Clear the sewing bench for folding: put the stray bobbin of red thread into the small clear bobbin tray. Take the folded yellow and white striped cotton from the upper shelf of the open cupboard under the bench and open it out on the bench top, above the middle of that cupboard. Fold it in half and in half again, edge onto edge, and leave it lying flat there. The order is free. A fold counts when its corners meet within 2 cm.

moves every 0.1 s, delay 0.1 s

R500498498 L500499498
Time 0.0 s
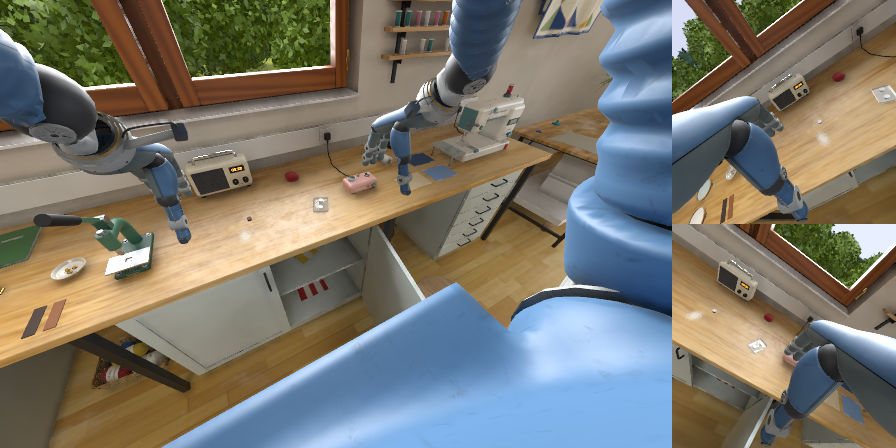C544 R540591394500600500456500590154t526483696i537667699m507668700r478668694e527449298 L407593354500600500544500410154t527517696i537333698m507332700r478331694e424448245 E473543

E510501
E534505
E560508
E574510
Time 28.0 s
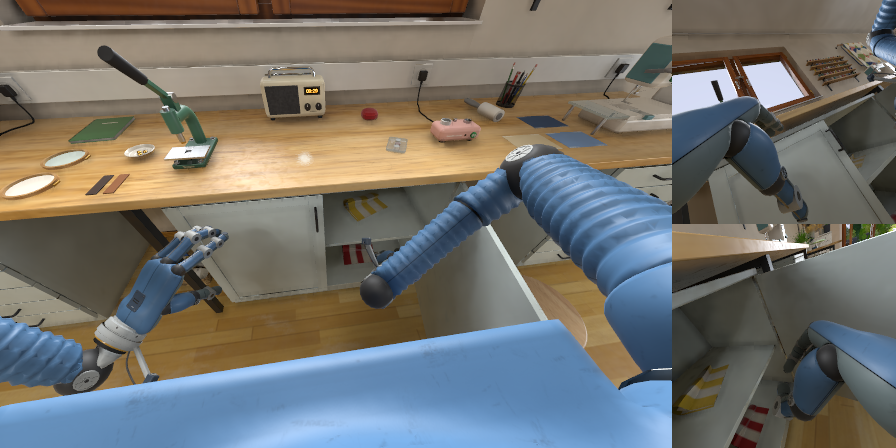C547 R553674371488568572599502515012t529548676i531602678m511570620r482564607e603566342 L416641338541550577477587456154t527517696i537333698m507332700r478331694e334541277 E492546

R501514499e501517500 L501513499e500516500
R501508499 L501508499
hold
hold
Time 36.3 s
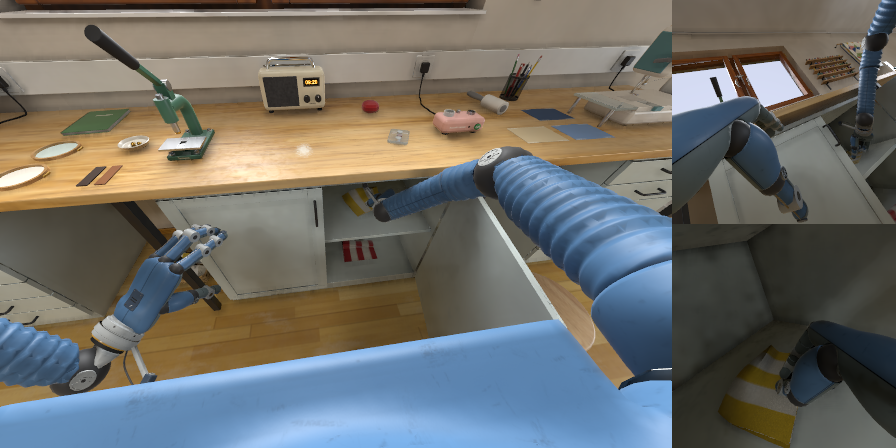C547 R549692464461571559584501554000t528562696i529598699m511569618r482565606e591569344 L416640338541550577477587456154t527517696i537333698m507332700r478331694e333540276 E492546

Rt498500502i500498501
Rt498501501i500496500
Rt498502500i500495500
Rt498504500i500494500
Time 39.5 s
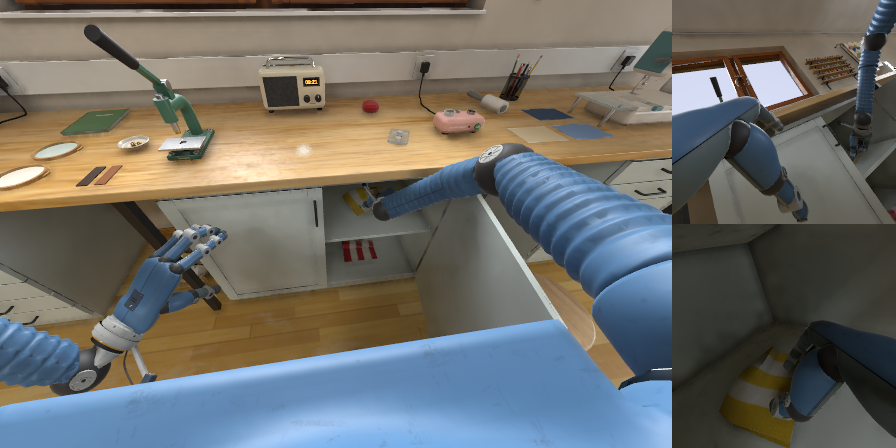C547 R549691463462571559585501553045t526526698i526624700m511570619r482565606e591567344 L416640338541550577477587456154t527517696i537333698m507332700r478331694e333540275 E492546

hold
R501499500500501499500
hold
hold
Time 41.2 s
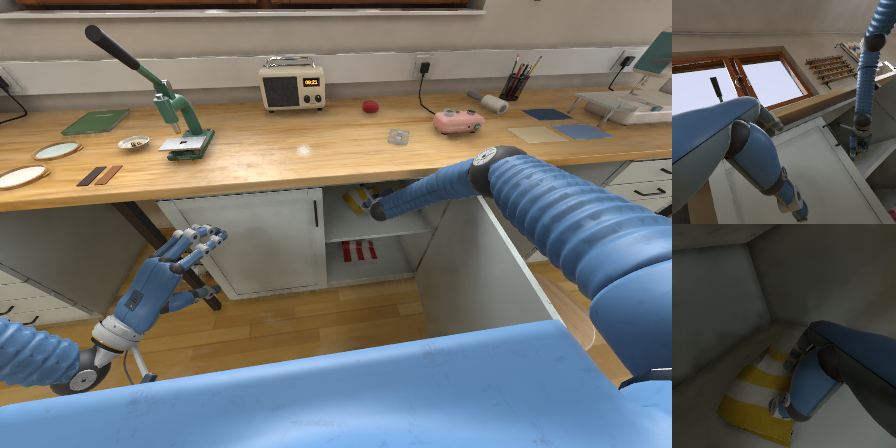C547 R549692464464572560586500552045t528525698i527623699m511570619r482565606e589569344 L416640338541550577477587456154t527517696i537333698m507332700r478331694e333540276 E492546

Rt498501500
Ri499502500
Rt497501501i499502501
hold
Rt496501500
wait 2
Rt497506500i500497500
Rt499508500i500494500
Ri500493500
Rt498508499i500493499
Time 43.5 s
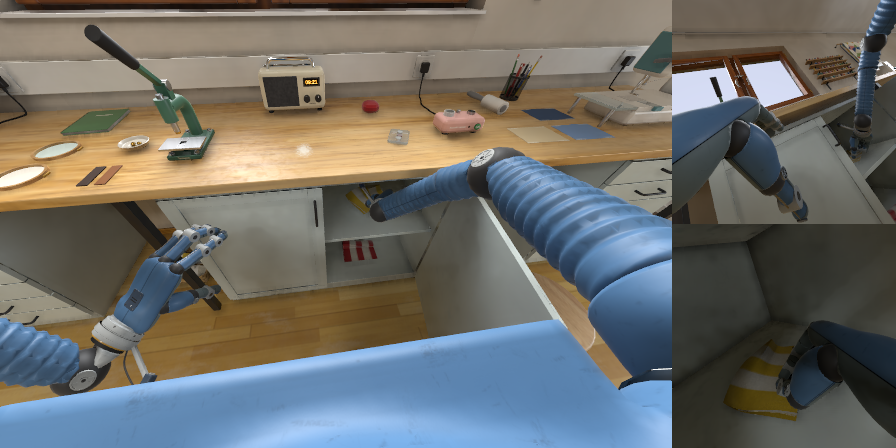C547 R549693464464572560586500552000t530566692i531586694m511570608r482566595e588569344 L416640338541550577477587456154t527517696i537333698m507332700r478331694e333540276 E492546

Rt500515495i503485495m500501496r500501496
Rt500516495i503484495m500501497r500502497
Rt500517494i503483494m500502497
Rt500518494i502482493r499502499
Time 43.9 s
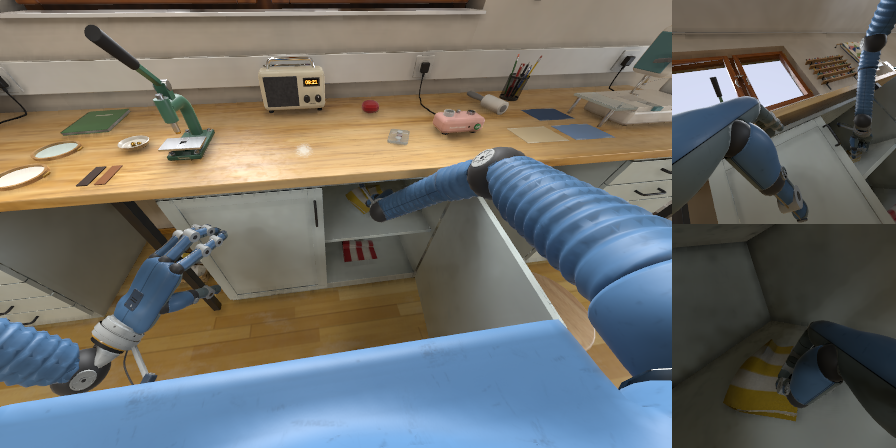C547 R549693464464572560586500552000t530566694i532586696m511571603r482568591e588569344 L416640338541550577477587456154t527517696i537333698m507332700r478331694e333540276 E492546

Rt500519493i502481492
R501499497
R501498494
R502495491
R502492487
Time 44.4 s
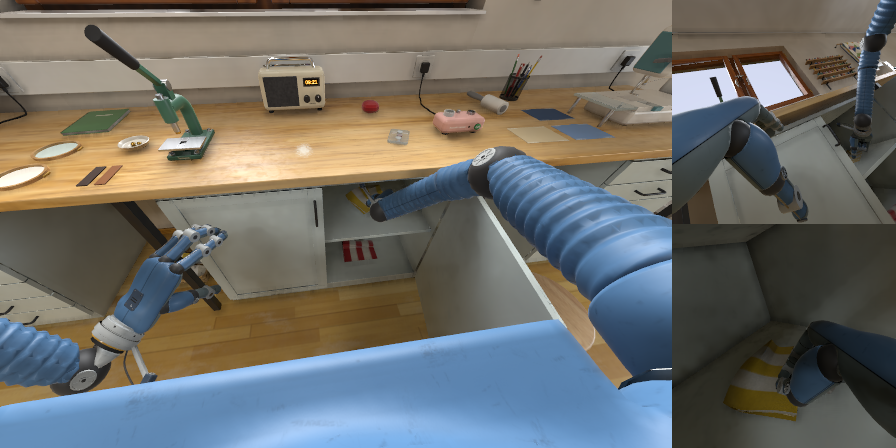C547 R549692463464572560586500552000t529567694i531586696m511572601r481569590e589569344 L416640338541550577477587456154t527517696i537333698m507332700r478331694e333540276 E492546

R502489483t501519493i504480492
R501487479
R501486475t498495504i499507504m499498519r501496517
R500487472i498506503
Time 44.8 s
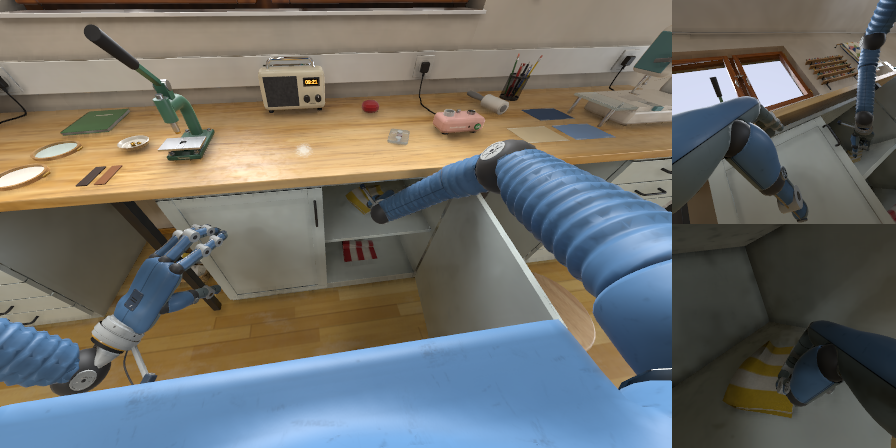C547 R549690458465572560586499551000t529567694i532586697m511572601r481569590e592565344 L416640338541550577477587456154t527517696i537333698m507332700r478331694e333540276 E492546

R500488474t497498502i498503502
R500490478t499502501i500497501r500500503e513494498
R499493485e509498498
Rt500502500i501494500e503500499
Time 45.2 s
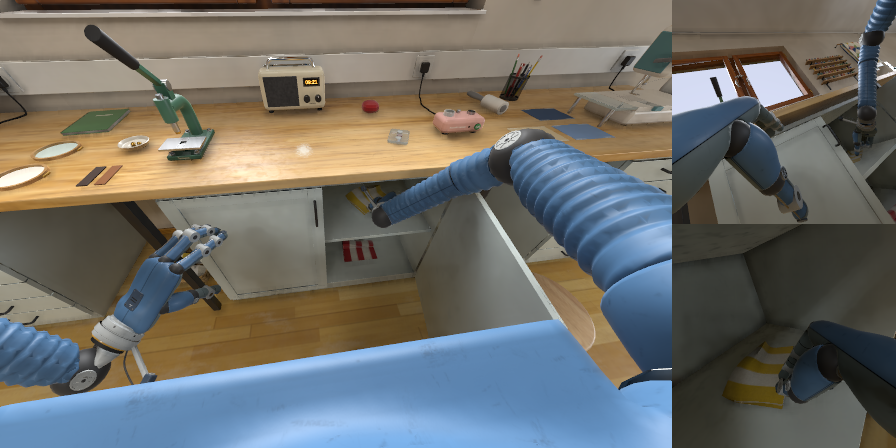C547 R549686450465572560586499551000t527564698i530590700m510570620r482565607e596560344 L416640338541550577477587456154t527517696i537333698m507332700r478331694e333540276 E492546

R501497497500500501500t501510497i502489497m500500498r500500498
Rt502523492i504478491m500499495r500500495
Rt502520493i503481493m500499495
Rt501513495i502488495m500500495r500500495
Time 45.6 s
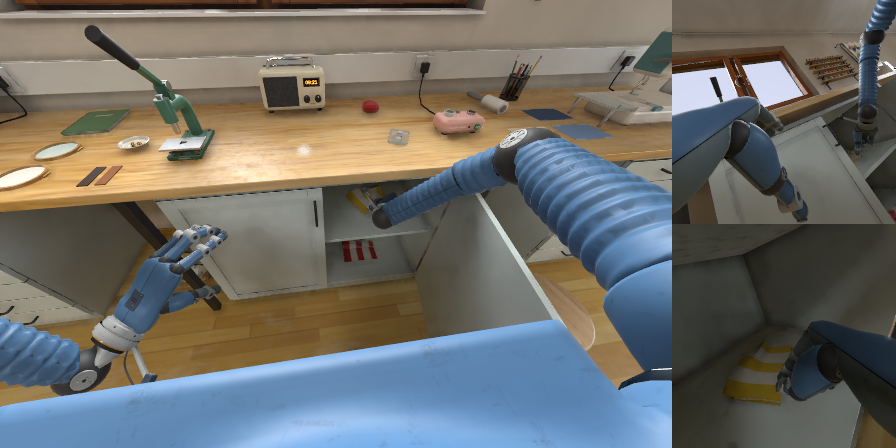C547 R549686448465572560586500551000t527566698i531585700m510570617r482565604e598560344 L416640338541550577477587456154t527517696i537333698m507332700r478331694e333540276 E492546

Rt501507497i501493497
R501499501t500486500i499512501m500500501r500500501
R502499503t499459501i497532502m500500505r500500505
R503500506500499500500t500453501i496547501m500500507r500500506
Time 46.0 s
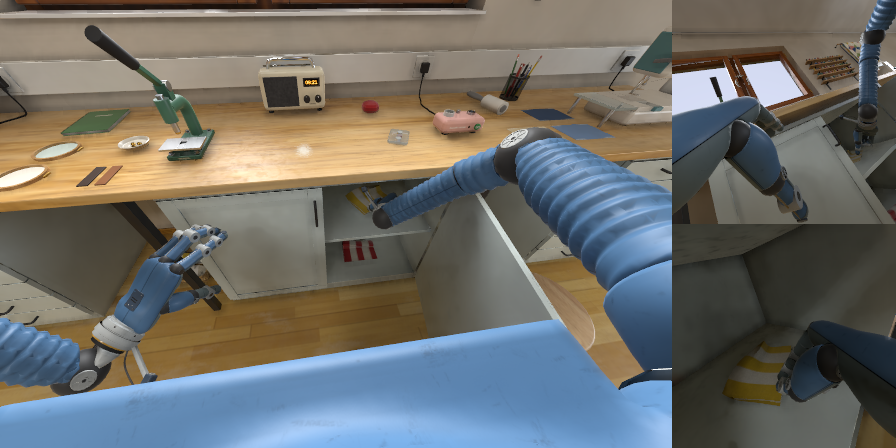C547 R549686448464572560586500551000t527564697i531588700m510570613r482565600e598560344 L416640338541550577477587456154t527517696i537333698m507332700r478331694e333540276 E492546

R504500507t499461499i497534499m500501504r500500504
R505500508t500481499i498520498m500500502
R505500509500499501500t500493500i499507499
R506500509501499501500
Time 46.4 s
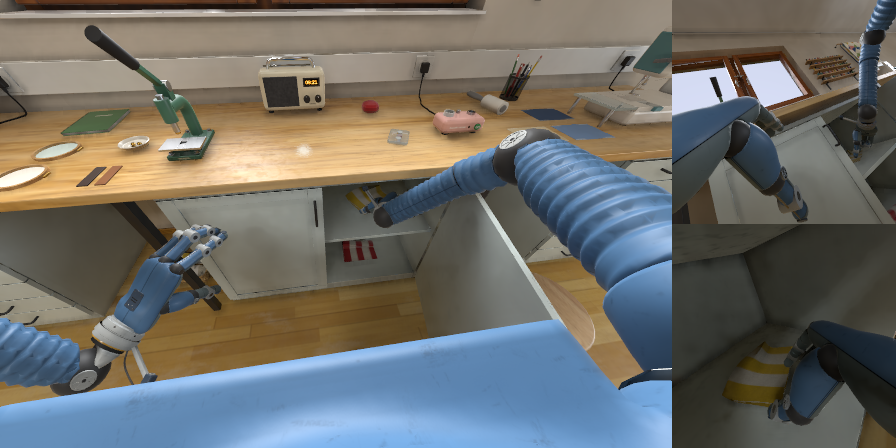C547 R550687450464572559585500552062t526514698i527634700m511570619r482565606e598560344 L416640338541550577477587456154t527517696i537333698m507332700r478331694e333540276 E492546

R506500509
R505500509501499501500t500501500i500499500
R505499510
R505500509500499501500
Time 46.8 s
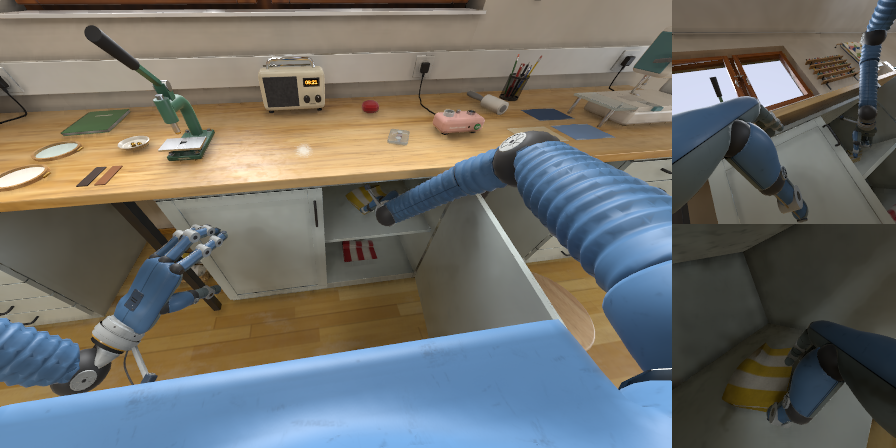C547 R551687454463571559585500553065t526513698i526637700m511570620r482565606e598561343 L416640338541550577477587456154t527517696i537333698m507332700r478331694e333540276 E492546

R505500509500498500500
R506500509
R506500509
R505500509500499501500
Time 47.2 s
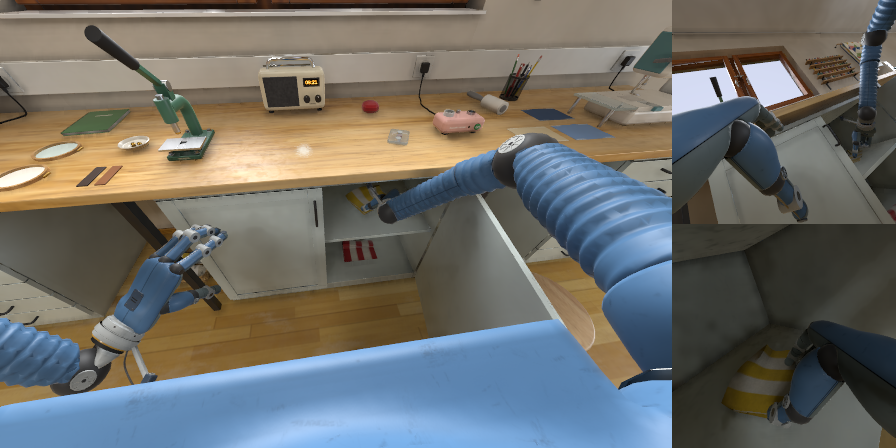C547 R552687457461571559584501555064t526513698i526636700m511570620r482565606e598562343 L416640338541550577477587456154t527517696i537333698m507332700r478331694e333540276 E492546

R505500509
R505500509500499501500
R506500509
R505499509501499500500
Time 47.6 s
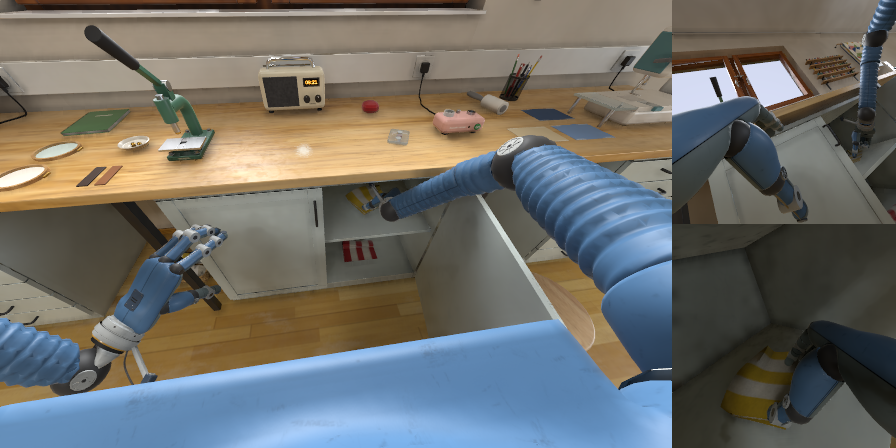C547 R554688460460571558583502556064t526513698i526636700m511570620r482565606e598563343 L416640338541550577477587456154t527517696i537333698m507332700r478331694e333540276 E492546

R505500509501499500500
R505500509
R506500509500499501500
R506500509
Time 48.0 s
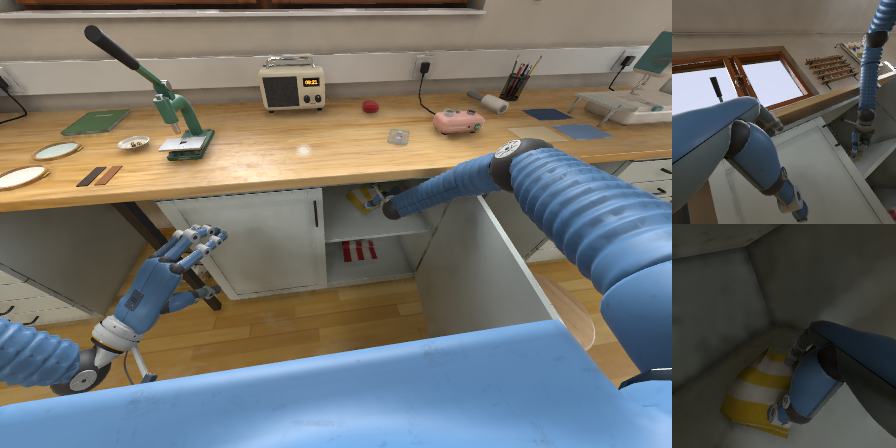C547 R555689463459571558582501557064t526513698i526636700m511570620r482565606e598565343 L416640338541550577477587456154t527517696i537333698m507332700r478331694e333540276 E492546

R506500509500499501500
R505501508501499500500
R504502506501499500500
R503504504
